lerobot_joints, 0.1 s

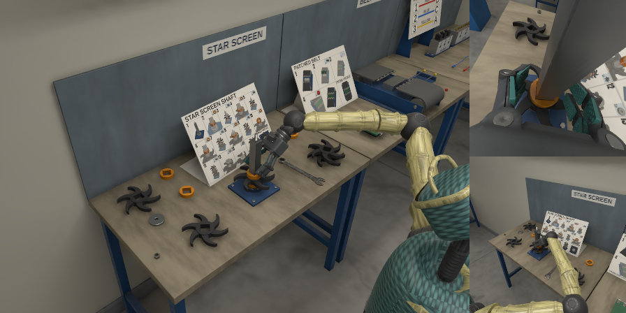R joints 132 70 59 110 130 49 -33, 730 -288 111, 37 67 -65, 87 -48 0, 74. Torso joints 329. Base. Camera 212 806 1062, 39 -70 -60, -87 -49 0
{"j1.pos": 131.5, "j2.pos": 69.7, "j3.pos": 59.2, "j4.pos": 109.7, "j5.pos": 130.0, "j6.pos": 49.3, "j7.pos": -32.8, "grip.pos": 66, "t1.pos": 328.6, "forward.pos": 0.0, "left.pos": 0.0, "turn_left.pos": 0.0}

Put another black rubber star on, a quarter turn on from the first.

{"j1.pos": 135.2, "j2.pos": 69.9, "j3.pos": 59.6, "j4.pos": 108.3, "j5.pos": 129.8, "j6.pos": 56.2, "j7.pos": -31.2, "grip.pos": 66, "t1.pos": 328.7, "forward.pos": 0.1, "left.pos": 0.0, "turn_left.pos": 0.0}
